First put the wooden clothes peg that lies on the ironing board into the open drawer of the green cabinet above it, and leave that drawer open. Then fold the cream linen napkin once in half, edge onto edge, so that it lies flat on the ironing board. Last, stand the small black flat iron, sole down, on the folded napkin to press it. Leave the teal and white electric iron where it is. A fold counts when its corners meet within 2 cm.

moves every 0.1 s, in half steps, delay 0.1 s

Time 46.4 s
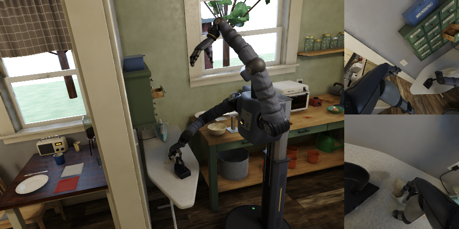C521 R486720601500600500402500520037t515511624i515583625m506544573r490540562l479540556e550673667 L540544569500600500598500519096t515512623i521394624m504394625r487393622l472396602e600549525

Rr500500502
Rr500500502l500500502
Rr500500502
hold
Rl501500501
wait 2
R500494500l500499501
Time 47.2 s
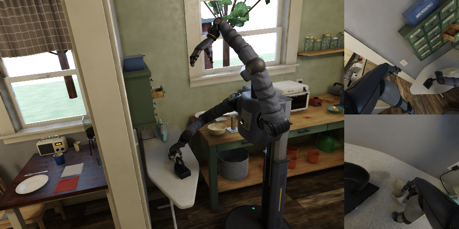C521 R486720601500600500402500520040t515509624i515584625m506544574r490540566l479540559e550673667 L540544569500600500598500519096t515512623i521394624m504394625r487393622l472396602e600549525

R500478500
R498460504500498500500
R498448510500496500500
R492442527500490500500
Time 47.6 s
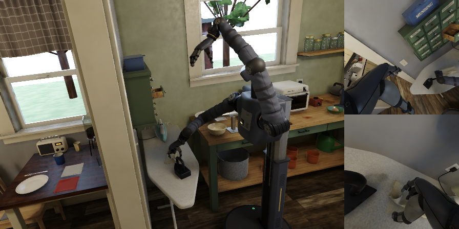C521 R486714601500600500402500519040t515509624i515584625m506544574r490540566l479539560e549671667 L540544568500600500598500519096t515512623i521394624m504394625r487393622l472396602e600549525

R482442555500480500500e509450557
R477448575500472500500
R474456582500470500500
R478476567500474500500
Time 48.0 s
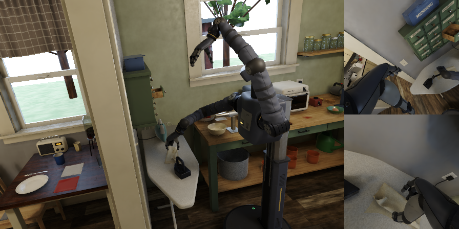C521 R482702614500600501400500503040t515509624i515584625m506544574r490540566l479539560e551662678 L540544568500600500598500519096t515512623i521394624m504394625r487393622l472396602e600549525

R488506536498486499500
R497522512
R499516502500498500500
hold
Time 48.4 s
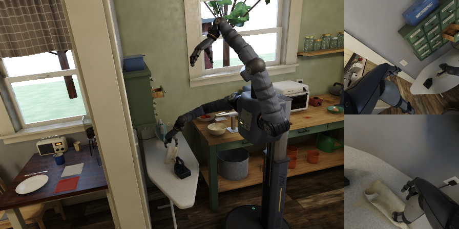C521 R480703621501600500400501494040t515509624i515584625m506544574r490540566l479539560e556658685 L540544569500600500598500519096t515512623i521394624m504394625r487393622l472396602e600549525

hold
hold
hold
hold
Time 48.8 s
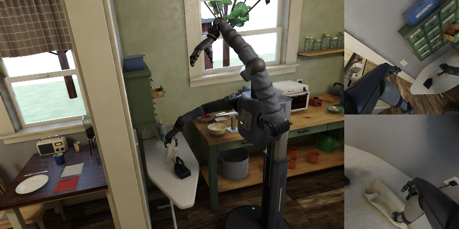C521 R480703621500600500400500493040t515509624i515584625m506544574r490540566l479539560e556658685 L540544569500600500598500519096t515512623i521394624m504394625r487393622l472396602e600549525

R501500498
hold
hold
R503508479
R505516456
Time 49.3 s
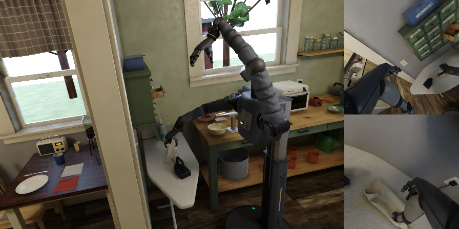C521 R480703621500600500400500493040t515509624i515584625m506544574r490540566l479539560e556658685 L540544569500600500598500519096t515512623i521394624m504394625r487393622l472396602e600549525

R504528432
R504536418
R504544432
R505548456
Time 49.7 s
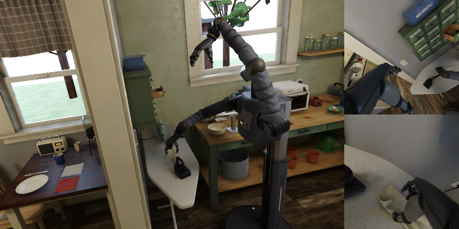C521 R480710606501600500400501493040t515509624i515584625m506544574r490540566l479539560e551664676 L540544568500600500598500520096t515512623i521394624m504394625r487393622l472396602e600549525

R502548481e498518484
R504544495e504512495
R515528500
R530516501
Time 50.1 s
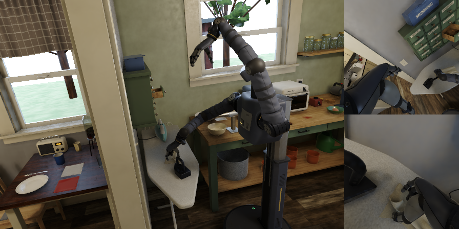C521 R481720602501600500400501493040t515509624i515584625m506544574r490540566l479539560e551669671 L540544569500600500598500520096t515512623i521394624m504394625r487393622l472396602e600549525

R539504502
R541500501
R540500503
R541502501
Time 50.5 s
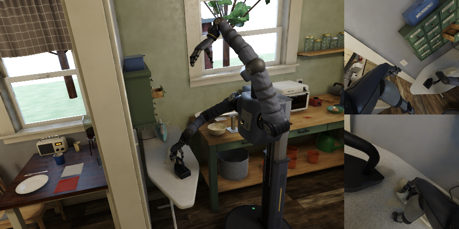C521 R489721602500600500400500493040t515509624i515584625m506544574r490540566l479539560e554670674 L541544568500600500598500519096t515512623i521394624m504394625r487393622l472396602e600549525

R541500501
R540500505
R534498513500498500500
R527500523500496500500
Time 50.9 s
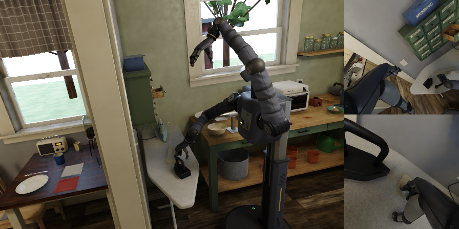C521 R498721603500600500400500493040t515509624i515584625m506544574r490540566l479539560e558671677 L540544568500600500598500519096t515512623i521394624m504394625r487393622l472396602e600549525

R516500533500494500500
R511500540500494500500
R508500541500494500500e518466537
R507500538500492500500
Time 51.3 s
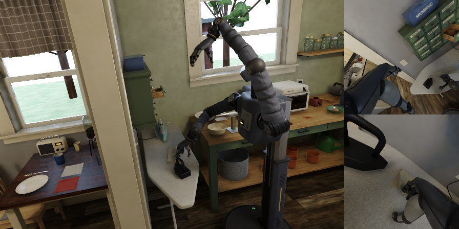C521 R502721610500600500401500489040t515509624i515584625m506544574r490540566l479539560e562667684 L540544569500600500598500519096t515512623i521394624m504394625r487393622l472396602e600549525

R506500540500492500500
R503498541500490500500
R503500541500488500500
R503500541500486500500
